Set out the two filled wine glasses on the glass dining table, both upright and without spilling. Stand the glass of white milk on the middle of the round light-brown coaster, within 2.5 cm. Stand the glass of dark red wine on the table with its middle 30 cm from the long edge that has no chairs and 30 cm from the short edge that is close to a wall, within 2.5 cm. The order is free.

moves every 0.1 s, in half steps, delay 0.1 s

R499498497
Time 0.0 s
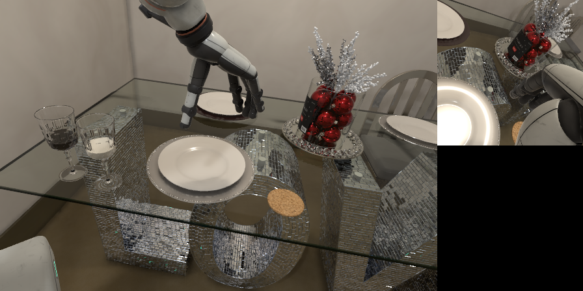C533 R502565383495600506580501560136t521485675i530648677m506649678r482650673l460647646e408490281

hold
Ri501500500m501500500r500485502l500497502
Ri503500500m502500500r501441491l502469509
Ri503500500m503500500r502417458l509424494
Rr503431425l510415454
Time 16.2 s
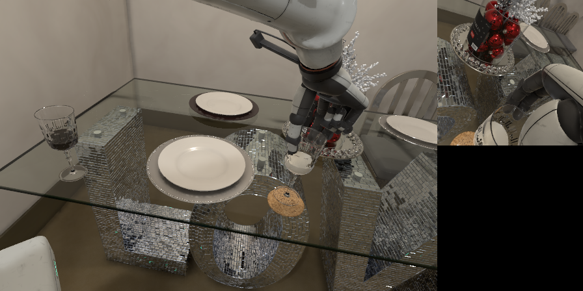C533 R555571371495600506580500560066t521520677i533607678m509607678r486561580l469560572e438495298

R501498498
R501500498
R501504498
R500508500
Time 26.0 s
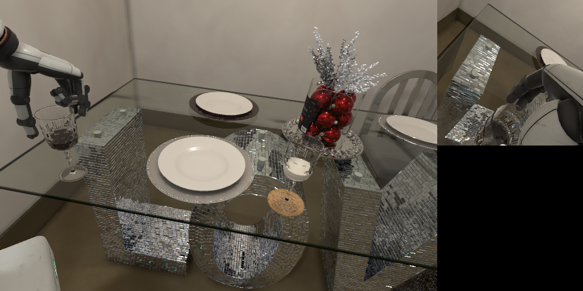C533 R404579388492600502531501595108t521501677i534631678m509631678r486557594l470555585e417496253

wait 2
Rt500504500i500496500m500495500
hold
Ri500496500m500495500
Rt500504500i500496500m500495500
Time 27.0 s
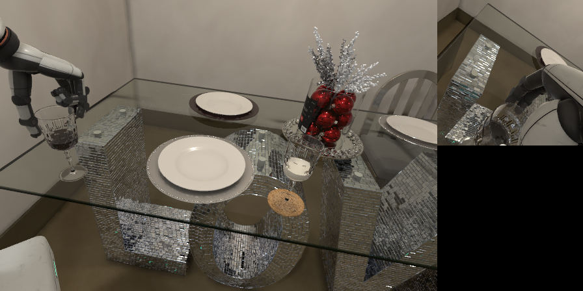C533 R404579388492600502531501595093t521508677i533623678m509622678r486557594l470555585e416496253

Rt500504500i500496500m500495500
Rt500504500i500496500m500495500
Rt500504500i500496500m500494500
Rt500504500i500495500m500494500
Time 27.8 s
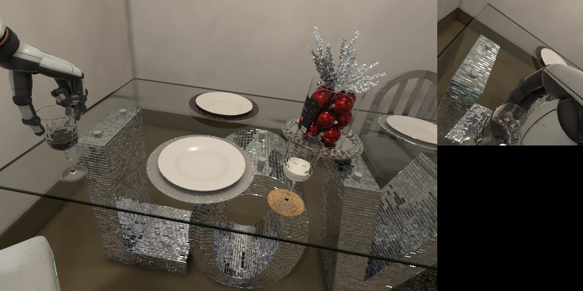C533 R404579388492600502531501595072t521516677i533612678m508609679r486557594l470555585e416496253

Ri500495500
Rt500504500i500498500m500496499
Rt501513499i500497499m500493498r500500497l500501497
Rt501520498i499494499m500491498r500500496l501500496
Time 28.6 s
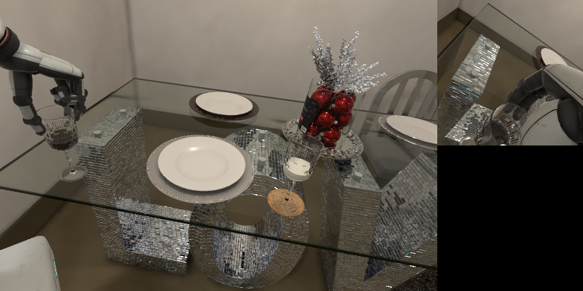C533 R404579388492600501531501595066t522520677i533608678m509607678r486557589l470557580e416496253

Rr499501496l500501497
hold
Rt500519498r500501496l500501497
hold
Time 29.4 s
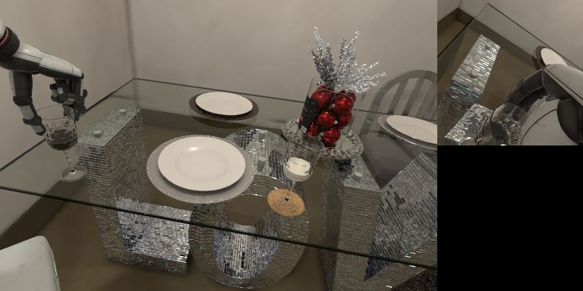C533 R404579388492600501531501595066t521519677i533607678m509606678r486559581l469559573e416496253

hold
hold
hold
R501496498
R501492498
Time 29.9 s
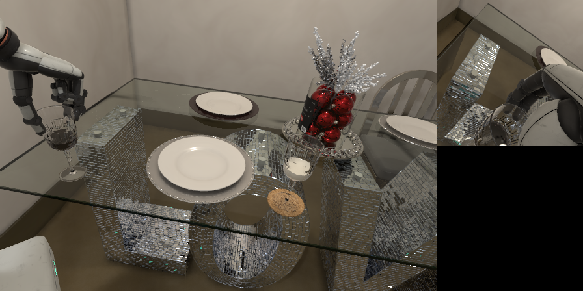C533 R404579388492600501531501595066t521519677i533607678m509606678r486560580l469559572e416496253

R501486498
R501480498
R500474500
R504470509
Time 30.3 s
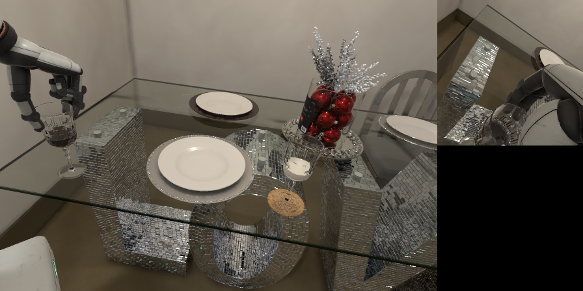C533 R404575387492600502531501595066t521519677i533607678m509606678r486560580l469559572e417496252

R513468518
R522474527
R527484534
R531490540
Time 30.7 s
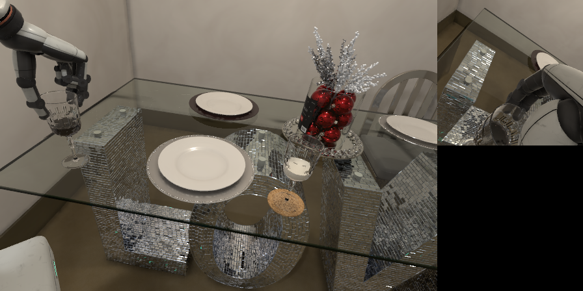C533 R407570392492600501531501595066t521519677i533607678m509606678r486560580l469559572e415495255

R534494544
R535496547
R534498549
R535498549
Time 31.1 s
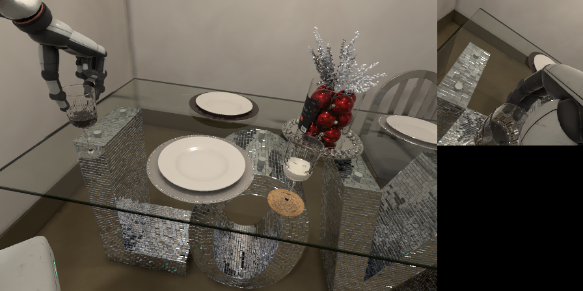C533 R414569402492600501531502595066t521519677i533607678m509606678r486560580l469559572e411492264

R535498549
R535498547
R535498547
R533498546
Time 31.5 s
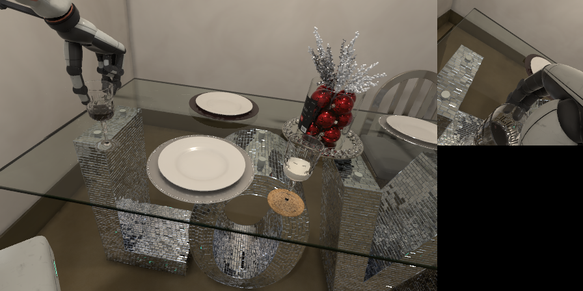C533 R422569414492600500531502595066t521519677i533607678m509606678r486560580l469559572e410490275

R535498545
R535498545
R535498545
R532498543
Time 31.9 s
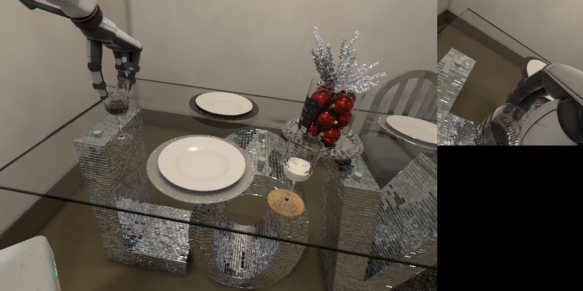C533 R429569424492600501531502595066t521519677i533607678m509606678r486560580l469559572e411490287

R531500540
R526506533
R522510527
R515514519
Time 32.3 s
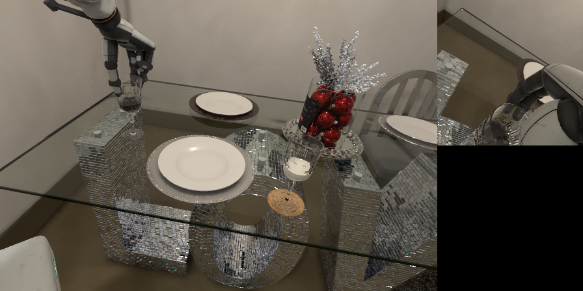C533 R435571433492600501531502595066t521519677i533607678m509606678r486560580l469559572e413491296

R510516512
R506514505
R502512501
R499506497
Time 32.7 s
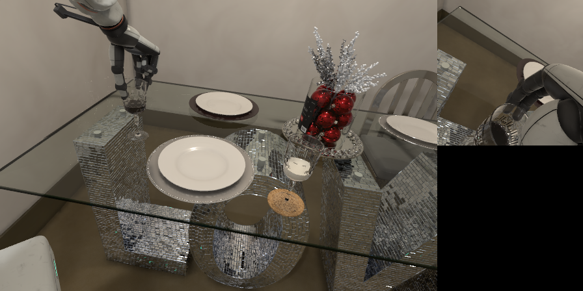C533 R437574436492600501531501595066t521519677i533607678m509606678r486560580l469559572e414492300

hold
hold
hold
hold
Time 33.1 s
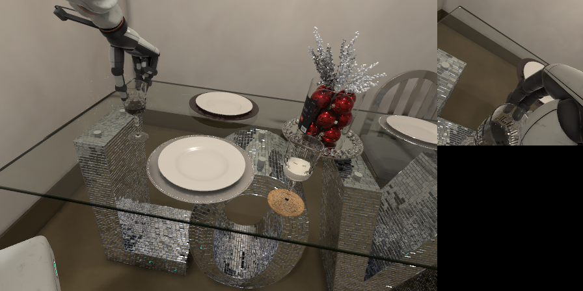C533 R437575436492600501531501595066t521519677i533607678m509606678r486560580l469559572e413492300

hold
hold
R499498497
hold
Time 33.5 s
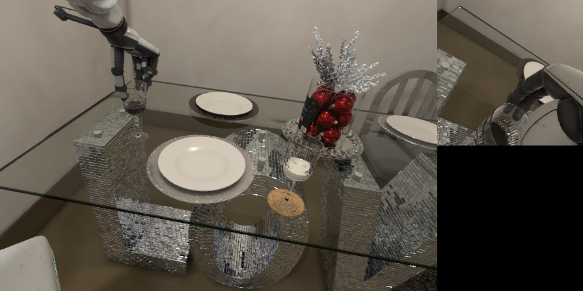C533 R437575436492600501531501595066t521519677i533607678m509606678r486560580l469559572e413492300

hold
hold
R502498496
R502502496
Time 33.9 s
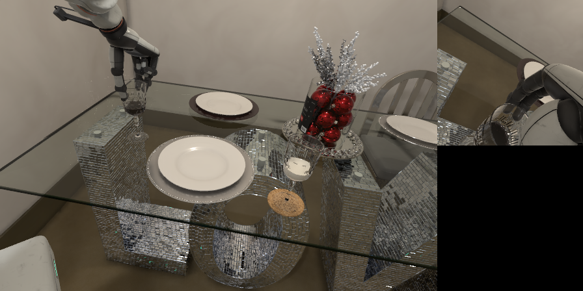C533 R437575436492600501531501595066t521519677i533607678m509606678r486560580l469559572e413492300

R500504496
R500506496
R500506496
R502508496
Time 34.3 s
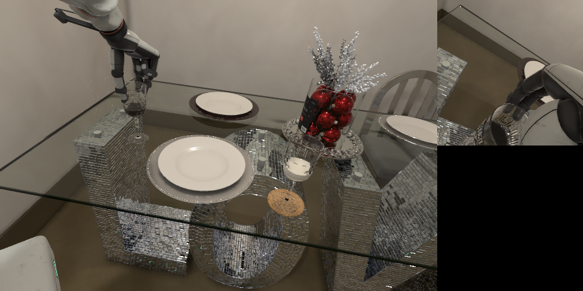C533 R437576435492600501531501595066t521519677i533607678m509606678r486560580l469559572e413492300

R501506498
R501504498
R501504498
hold
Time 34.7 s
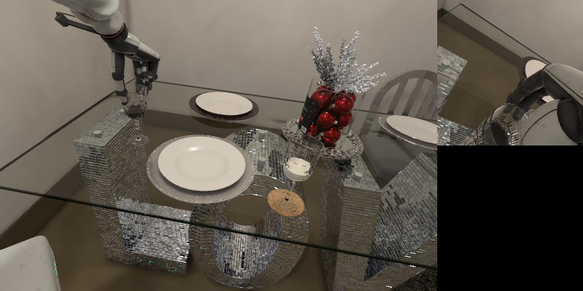C533 R437578435492600501531501595066t521519677i533607678m509606678r486560580l469559572e414492300

R499502497
hold
hold
hold
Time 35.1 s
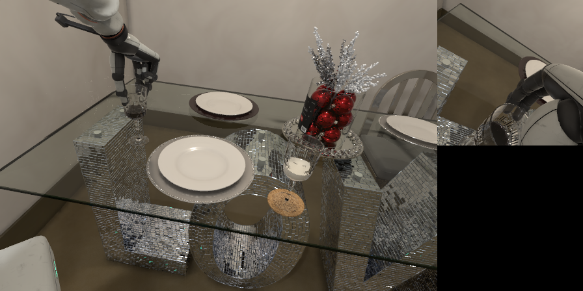C533 R437578435492600502531501595066t521519677i533607678m509606678r486560580l469559572e414492301

Rt501509499i500496499m500495498
Rt501500500i500499500m500499500
Rt500499500i500501500m500501500
Rt500499500i500502500m500502500
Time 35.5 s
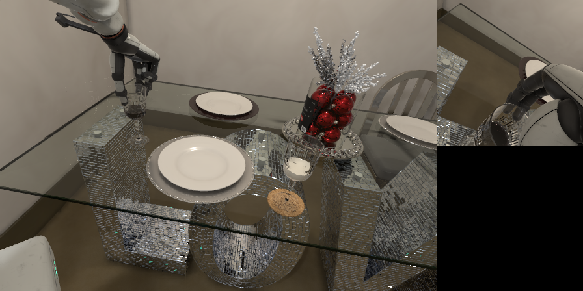C533 R437578435492600502531501595068t522517677i534607678m509607678r486560580l469559572e414492301

Rt500499500i500502500m500503500
Rt500498500i500503500m500503500
Rt500493500i500510500m500511500r500500504l501498504
Rt500489500i500515500m500515500r500498505l500498504
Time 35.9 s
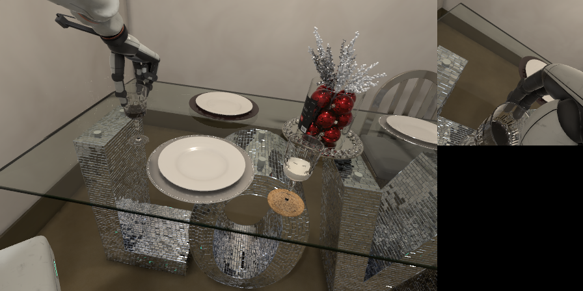C533 R437579435492600501531501595074t521515677i534611678m509610678r486560580l469559572e414492301

Rt500486500i500517500m500518500r500496506l501497508
Rt500488500i500514500m500514500r500498508l500499505
Rt500494500l501500505
Rr500501505l501500502
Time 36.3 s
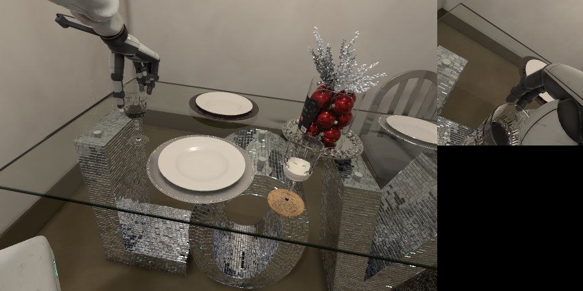C533 R437579435492600501531501595110t521500677i534631678m509631678r486557589l469556580e414492301

Rt500501500r500500503l501500502
Rr500500503l500500502
Rl500500502
Rl500499502
Rl501499501
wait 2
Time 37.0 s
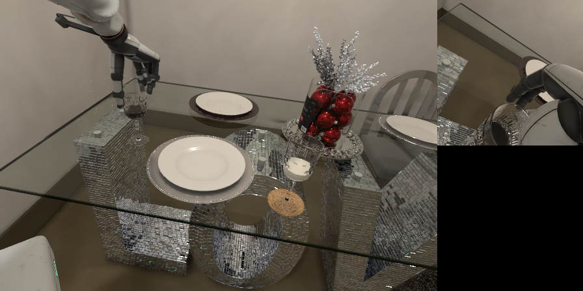C533 R437579435492600501531501595112t521500677i534633678m509633678r486557594l470555585e414492301

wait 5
R501496498t500494500i500507500m500507500
R501490498t500491500i500510500m500510500
R502478496
R502466496
R501452498
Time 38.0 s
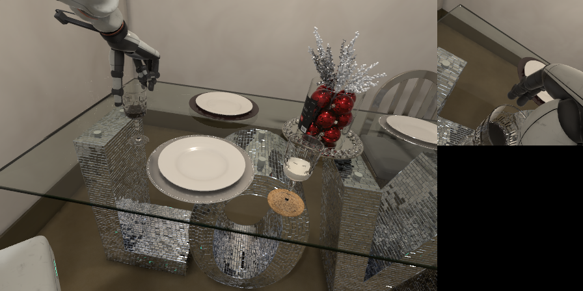C533 R437576435492600502531501595130t521491677i534642678m509642678r486557594l470555585e414492300

R499442497
R500432496
R503428490
R509436473
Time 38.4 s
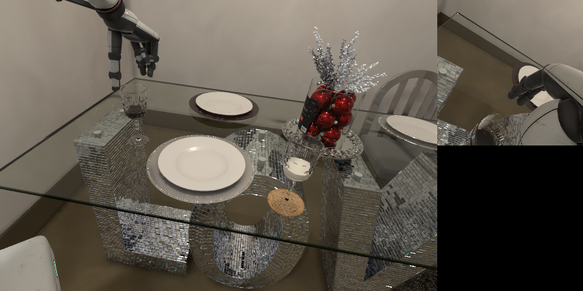C533 R438563435492600502531501595131t521491677i534643678m509642678r486557594l470555585e413491298

R516446454
R521462441
R522476435
R525490430
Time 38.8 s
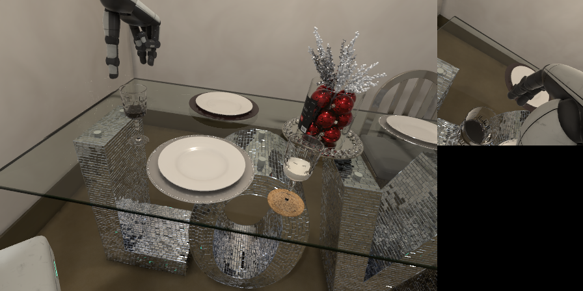C533 R441553425492600502531500595131t521491677i534643678m509642678r486557594l470555585e412490290

R526494426
R526496426498500499500
R524496427
R524496431
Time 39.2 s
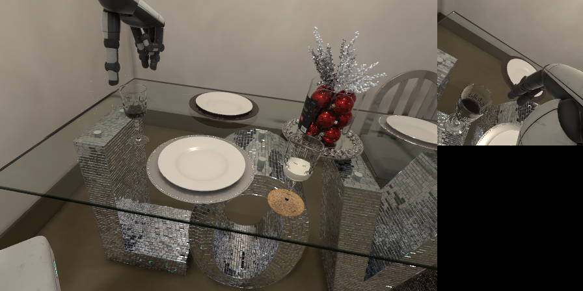C533 R447551409493600503531500595131t521491677i534643678m509642678r486557594l470555585e409490277

R522496439
R518498451
R515500463
R509500478
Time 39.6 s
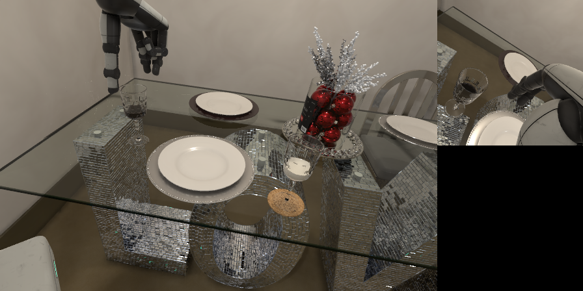C533 R451551397493600503531500595131t521491677i534643678m509642678r486557594l470555585e404492268

R504500488
R503500495
hold
hold
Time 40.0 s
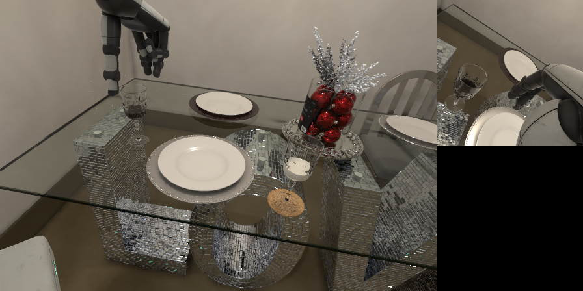C533 R452551395493600502531501595131t521491677i534643678m509642678r486557594l470555585e403492266

hold
hold
hold
hold
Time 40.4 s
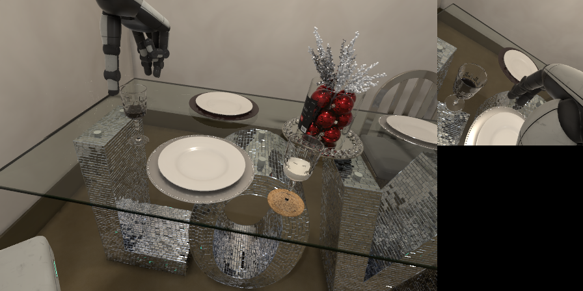C533 R452551395493600502531501595131t521491677i534643678m509642678r486557594l470555585e403492266

hold
hold
hold
hold
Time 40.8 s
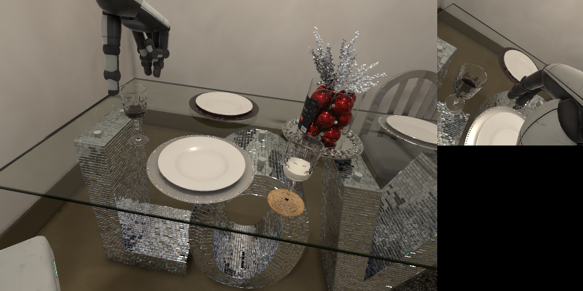C533 R452551395493600502531501595131t521491677i534643678m509642678r486557594l470555585e403492266

done
